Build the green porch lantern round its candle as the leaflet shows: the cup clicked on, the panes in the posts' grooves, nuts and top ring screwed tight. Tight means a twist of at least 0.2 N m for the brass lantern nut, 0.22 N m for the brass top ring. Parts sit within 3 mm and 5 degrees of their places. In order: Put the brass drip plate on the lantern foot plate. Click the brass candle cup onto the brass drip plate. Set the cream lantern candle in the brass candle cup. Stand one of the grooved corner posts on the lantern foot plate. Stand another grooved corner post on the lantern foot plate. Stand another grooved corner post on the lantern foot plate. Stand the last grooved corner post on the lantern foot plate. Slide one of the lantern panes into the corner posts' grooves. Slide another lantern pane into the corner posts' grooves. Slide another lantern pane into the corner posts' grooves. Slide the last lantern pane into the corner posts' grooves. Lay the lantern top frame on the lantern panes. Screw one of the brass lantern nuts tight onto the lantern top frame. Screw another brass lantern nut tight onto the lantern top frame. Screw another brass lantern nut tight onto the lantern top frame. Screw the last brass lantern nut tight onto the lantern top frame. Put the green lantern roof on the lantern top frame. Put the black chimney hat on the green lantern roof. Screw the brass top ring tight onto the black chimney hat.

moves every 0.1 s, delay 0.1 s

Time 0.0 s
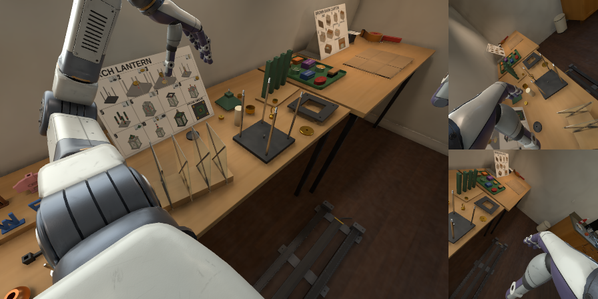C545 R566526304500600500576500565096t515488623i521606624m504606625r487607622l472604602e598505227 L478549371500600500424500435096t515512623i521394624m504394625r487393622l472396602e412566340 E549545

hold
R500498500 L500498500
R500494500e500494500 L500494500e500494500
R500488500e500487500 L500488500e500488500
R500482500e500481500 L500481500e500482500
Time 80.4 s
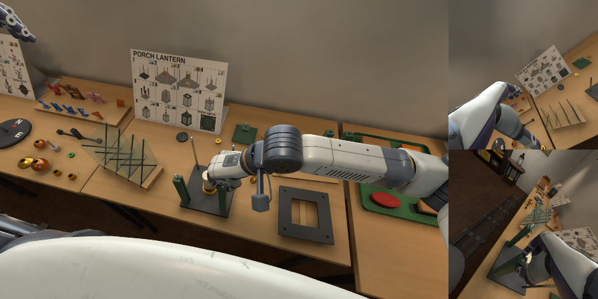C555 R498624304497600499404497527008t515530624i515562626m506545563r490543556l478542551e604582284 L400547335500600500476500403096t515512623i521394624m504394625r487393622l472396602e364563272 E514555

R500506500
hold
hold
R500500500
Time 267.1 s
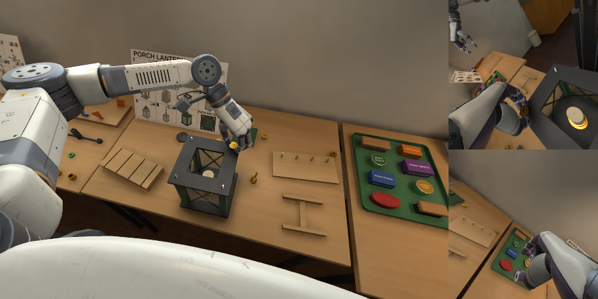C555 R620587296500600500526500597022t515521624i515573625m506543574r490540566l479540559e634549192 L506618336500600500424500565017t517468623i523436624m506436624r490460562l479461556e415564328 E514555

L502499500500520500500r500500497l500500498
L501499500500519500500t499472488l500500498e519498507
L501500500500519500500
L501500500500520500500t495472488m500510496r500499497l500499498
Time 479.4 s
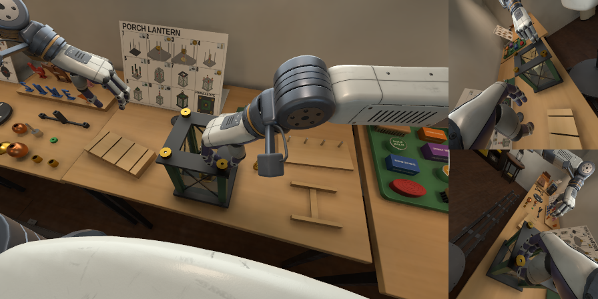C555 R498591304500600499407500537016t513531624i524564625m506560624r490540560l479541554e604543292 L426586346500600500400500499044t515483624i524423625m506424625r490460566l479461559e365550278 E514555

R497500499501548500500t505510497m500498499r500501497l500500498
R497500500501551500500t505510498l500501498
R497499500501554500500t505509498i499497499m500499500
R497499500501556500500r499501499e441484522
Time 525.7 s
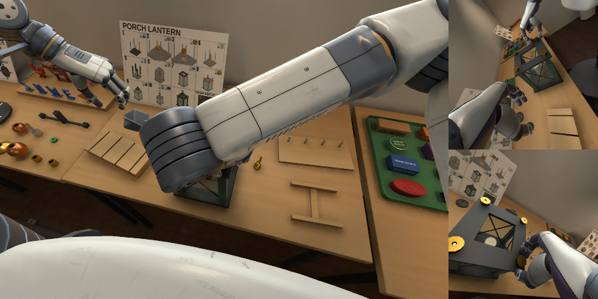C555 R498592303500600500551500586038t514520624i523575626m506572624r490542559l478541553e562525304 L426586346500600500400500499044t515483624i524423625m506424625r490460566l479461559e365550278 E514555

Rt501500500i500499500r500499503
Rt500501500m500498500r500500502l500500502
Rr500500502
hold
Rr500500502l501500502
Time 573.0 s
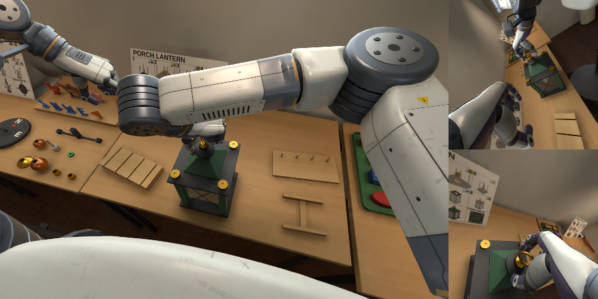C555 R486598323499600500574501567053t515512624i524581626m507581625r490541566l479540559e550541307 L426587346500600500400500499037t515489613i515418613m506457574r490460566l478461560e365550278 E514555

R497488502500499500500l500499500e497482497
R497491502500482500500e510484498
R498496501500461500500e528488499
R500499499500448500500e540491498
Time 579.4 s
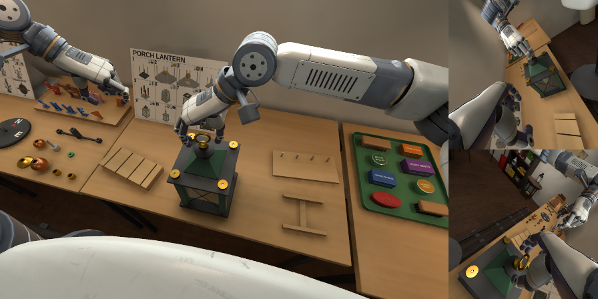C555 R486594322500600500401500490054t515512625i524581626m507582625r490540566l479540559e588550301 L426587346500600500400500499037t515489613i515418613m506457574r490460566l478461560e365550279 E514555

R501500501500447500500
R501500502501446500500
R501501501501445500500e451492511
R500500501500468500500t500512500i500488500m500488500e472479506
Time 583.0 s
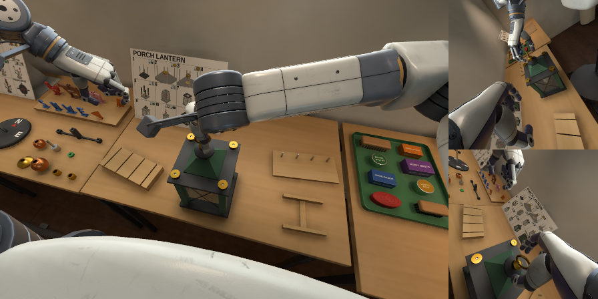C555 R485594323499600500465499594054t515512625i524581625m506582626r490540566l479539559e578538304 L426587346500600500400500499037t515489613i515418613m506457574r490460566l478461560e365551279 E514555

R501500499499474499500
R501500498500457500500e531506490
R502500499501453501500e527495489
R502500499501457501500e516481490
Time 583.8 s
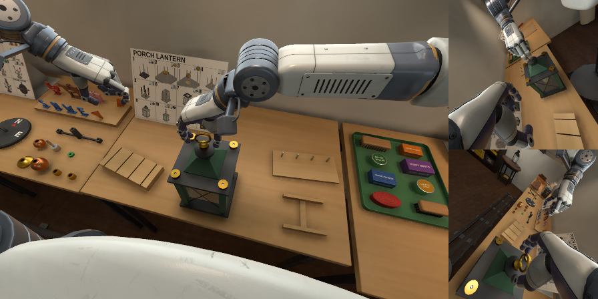C555 R486594322500600500401500517054t515512625i524581625m506582626r490540566l479539559e590541300 L426587346500600500400500499037t515489613i515418613m506457574r490460566l478461560e366551279 E514555

R502500500500454500500e484529509 Le500500501
R502500500500451500500
R501500501501448500500
R500501501501445500500e455511513
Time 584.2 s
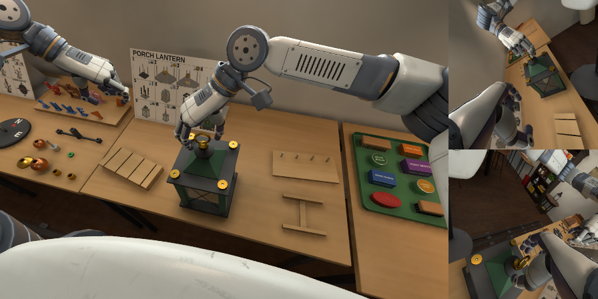C555 R487594322499600500413499450054t515512625i524581625m506582626r490540566l479539559e580552304 L426587346500600500400500499037t515489613i515418613m506457574r490460566l478461560e365551279 E514555

R501501502500444500500e451497511
R501500501500460500500t500509500i500491500m500490500e463488507 Le500500499
R500500500500501499500t500512500i500488500m500487500
R500500499500537498500t500511500i500488500m500487500e534492493
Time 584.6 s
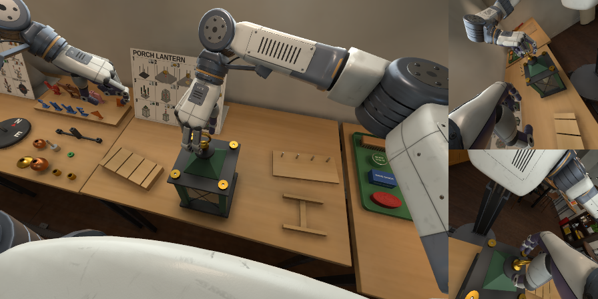C555 R487594322498600499449499414045t515516625i524577625m506577626r490540566l479539559e568551307 L426587346500600500400500499037t515489613i515418613m506457574r490460566l478461560e366550278 E514555

R501500499500554499500t500511500i500488500m500489500
R501499499500555500500t500509500i500495500m500494500e545479486
R499500499500553501500t500499500i500495500m500499499
R497500500500549500500t501508498i499497499m500494497r500500499l500500499e522456486
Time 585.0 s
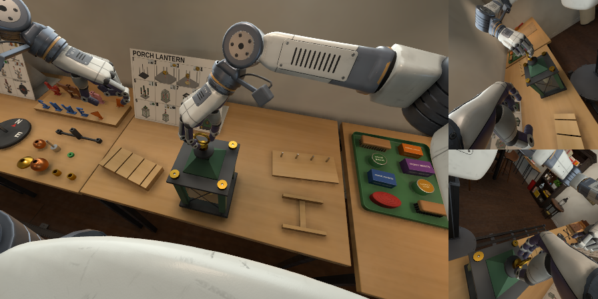C555 R486594322500600500405500468022t515528625i524564625m506566627r490540566l479539559e581546303 L426587346500600500400500499037t515489613i515418613m506457574r490460566l478461560e365550279 E514555

R497499500500543501500t502518493i499492497m499489495r500500497l500500497
R498499500501537501500t503522492i499492497m499489496l501500497
R499500499500534501500t502511497i500496499m500493498r500500497e489447487
R499500500500533500500i500498500m500496499r500500497l501501498e482452489
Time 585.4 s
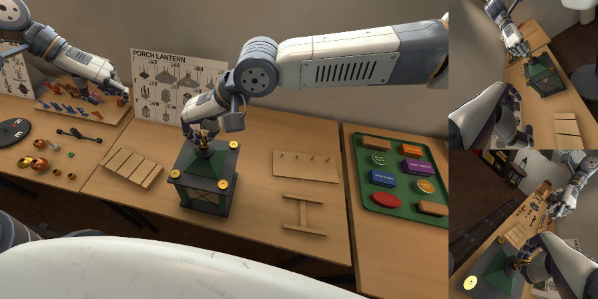C555 R486594322499600500404499527000t516542620i523556623m506558622r490540563l479539557e587528298 L426587346500600500400500499037t515489613i515418613m506457574r490460566l478461560e365551279 E514555

R498499500500533500500t501502500i500498500m500498500l501501498e486476495
R497500500500533500500i500498500r500500497l500500498e493503504
R498500501499537500500t501501501i500501501m500501501r500500497l500500498e494523512
R499500502499545500500t501497501i500503501m500503501l500500498e483522515
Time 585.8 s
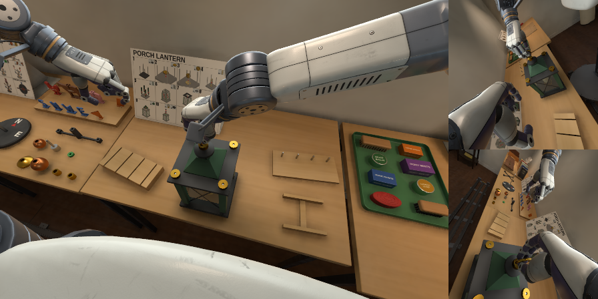C555 R485594322499600500431500572000t515542621i523555623m506555622r490540560l479540554e582520297 L426587346500600500400500499037t515489613i515418613m506457574r490460566l478461560e365551279 E514555

R499500502500552500500t500496502i500504501m500504502r500501498l500501498
R498500503500555499500t501495502i501504501m500504502
R498500503500556499500t501495502m500504502r500502500l500501500e454519515
R500501503500556499500t501496502i501502501m500505502r500501502l500500502e456537517
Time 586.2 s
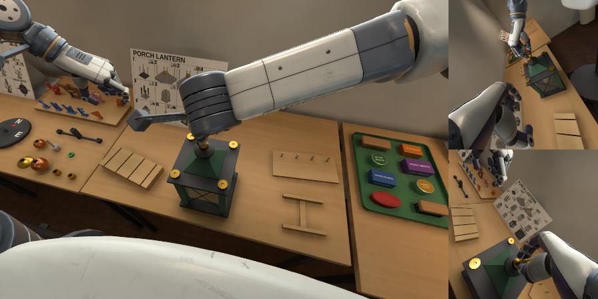C555 R485594323499600500490500599005t514538623i523559624m506557623r490541558l479541552e571522301 L426587346500600500400500499037t515489613i515418613m506457574r490460566l478461560e366551279 E514555

R502501503499556500500t502497501r500500503l500499503
R502501502499556499500i500501500r500500503
R501501500499540498500t502497500i500502500m500505502
R500501499499499499500t502491501i500508501m500511503r500500502l500500502
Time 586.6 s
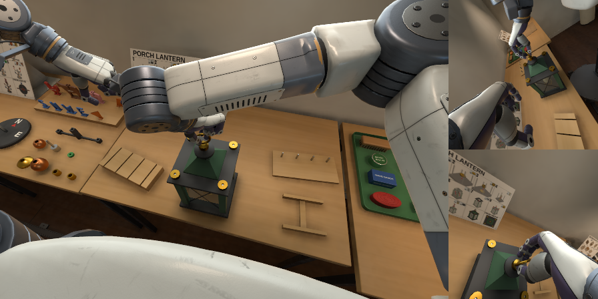C555 R485594324499600501566500576010t513534624i524561625m506559624r490541561l478540555e551534306 L426587346500600500400500499037t515489613i515418613m506457574r490460566l478461560e366551279 E514555

R501501499499463500500t502483501i500516501m500516502r500499503
R503500498500447500500t501481500i500518500m500519500r500498503e545501499
R502500497500444500500t500486500r500499503l500500502e551512498
R500500497500444500500m500508500
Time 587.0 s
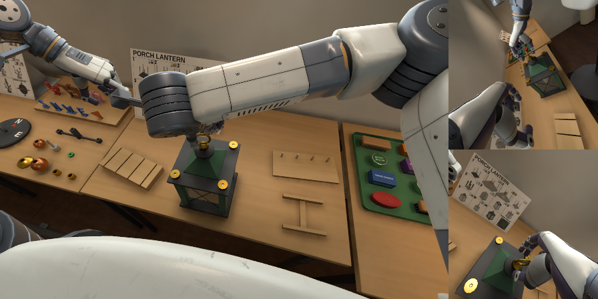C555 R485594323499600500519501598045t515517625i524578626m506577625r491540564l478540557e560533306 L426587346500600500400500499037t515489613i515418613m506457574r490460566l478461560e365551279 E514555

R499500498501444500500l501499502
R500500498501444501500e549509488
R502500498500446501500
R503499498500451501500
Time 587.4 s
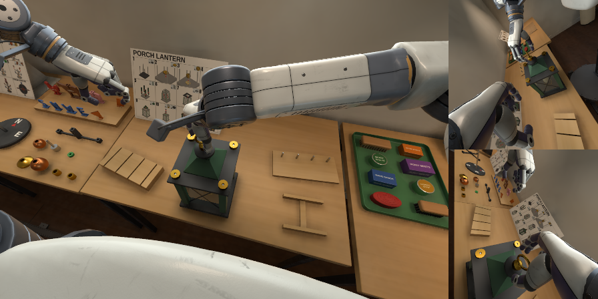C555 R485594322500600500444500583054t515512625i524581625m506581625r490540566l479539559e581538303 L426587346500600500400500499037t515489613i515418613m506457574r490460566l478461560e365550278 E514555

R501499499500455501500
R500500500500457501500
R501500500500457501500
R502500501499457501500e497520503 Le501500500
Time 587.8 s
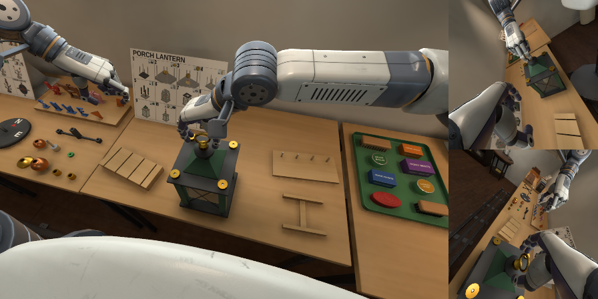C555 R486594322501600500405500532054t515512625i524581625m506581625r491540566l479539559e589542300 L426587346500600500400500499037t515489613i515418613m506457574r490460566l478461560e365551279 E514555

R502500501500455501500
R501500501500453501500
R501500500500450500500e469517511
R501500501500447500500
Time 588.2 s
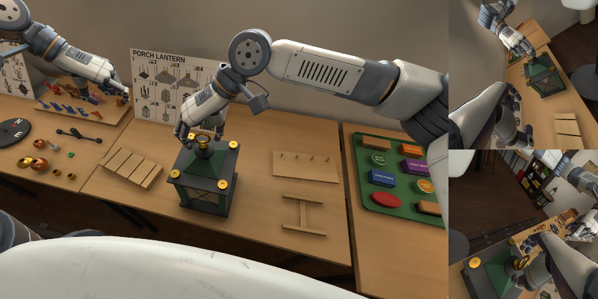C555 R486594322499600500405499468054t515512625i524581625m506581625r491540566l479539559e585552302 L426587346500600500400500499037t515489613i515418613m506457574r490460566l478461560e365551279 E514555

R501500501501445500500e453503512
R501500501501445500500e450486511
R500499501500461500500e464480507
R500500501500483499500
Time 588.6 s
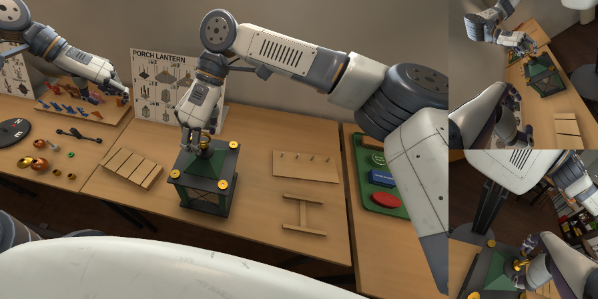C555 R487594322498600499457499410054t515512625i524581625m506581625r491540566l479539559e565551307 L426587346500600500400500499037t515489613i515418613m506457574r490460566l478461560e366551278 E514555

hold
hold
hold
R500500500
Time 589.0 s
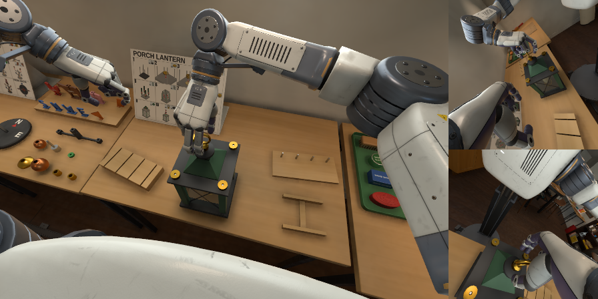C555 R487595323499600499460499409054t515512625i524581625m506581625r491540566l479539559e563551307 L426588346500600500400500499037t515489613i515418613m506457574r490460566l478461560e365551279 E514555

R499500500500501500500t500504500i500496500m500496500
R500500499500518500500t500513500i500488500m500488500
R500500499500539500500i500488500m500488500e537496494
R501500499500552500500t500512500i500488500m500487500
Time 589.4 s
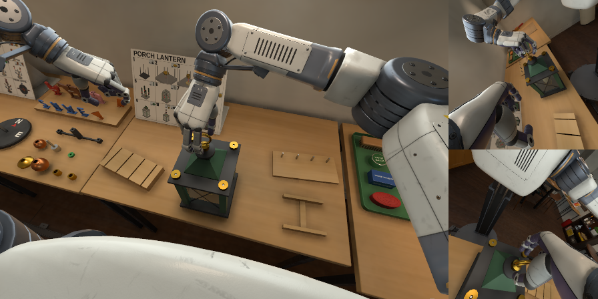C555 R487595322500600500438500422034t515522625i524572625m506572626r491540566l479539559e571550306 L426588346500600500400500499037t515489613i515418613m506457574r490460566l478461560e366551278 E514555

R500499498500555500500t500502500i500498500m500499500
R498499498500554501500t501511497i499494499m500494498r500501499l500500499e540477486
R497499499500551501500t503522493i498489497m500488495r500500497l500500498e531461485
R497499500500545501500t504532487i498484495m499482493l501500497
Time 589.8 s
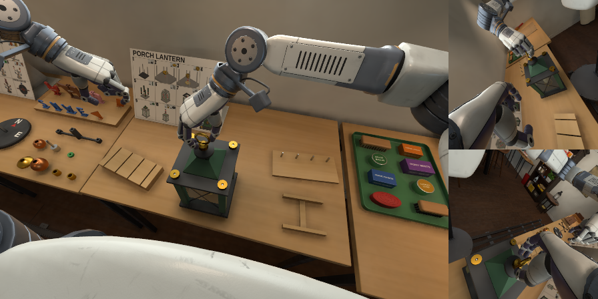C555 R486594322500600500401500486017t515531623i523563624m506564624r491540565l479539558e586540301 L426587346500600500400500499037t515489613i515418613m506457574r490460566l478461560e365551279 E514555

R497499499500539501500m499488495r500500497e503451488
R498499499500535501500t503516493i499492497m499492497r500500497l501501497
R498499499500534501500t502507498i500495499m500496500
R498499500500533500500t500483507i501508503m501508505r499500499l500500499e485465492
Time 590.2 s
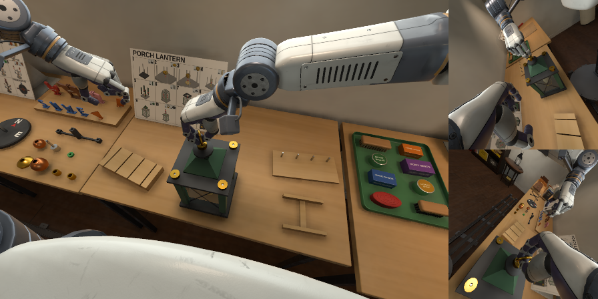C555 R486594322500600500405500532000t515548618i522555622m505554620r491540561l480539555e586525297 L426587346500600500400500499037t515489613i515418613m506457574r490460566l478461560e365551278 E514555

R498500500500533500500t500489505i501505502m501506503r499500505l499499504e490488499
R498500501500534500500t501497502i500500501m500502501r499501502l500500502e494513508
R499500501500540500500t502505499i500497500m500498500r500501498l500501499e490526514
R499500502499549500500t502501500i500499500m500501501r500500497
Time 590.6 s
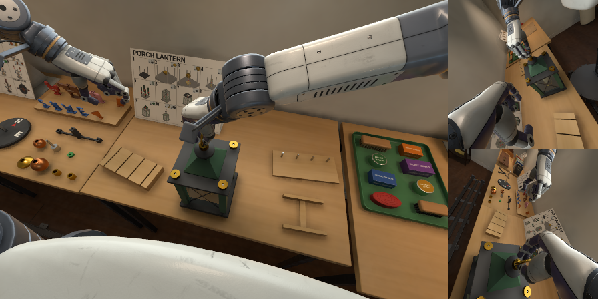C555 R485594322499600500437500577003t514540622i523558624m506558623r490540563l479540556e581522298 L426587346500600500400500499037t515489613i515418613m506457574r490460566l478461560e365551279 E514555

R498500502500555500500t501497501i500502500r500500497
R498500503500556499500t501495501m500503501r500501498l500501498e453507513
R499500503500556499500t501496501i500502500m500504501r500501499l500500499e454523515
R501501503499556499500t502497501i501502501r500501501l500500501
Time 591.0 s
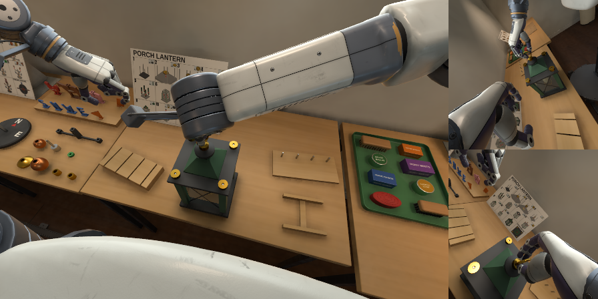C555 R485594323498600500509500600007t513536623i523560624m506558624r490541559l478541554e565526304 L426587346500600500400500499037t515489613i515418613m506457574r490460566l478461560e366551279 E514555

R501501503499557499500t502497501r500500502l501499502e451510505
R502501502499554499500
R501500500500520499500t502494501i500504500m500507502r500500502l500500502
R500501498500478499500t502486501i500512500m500515502r500500502l500500502e516502501
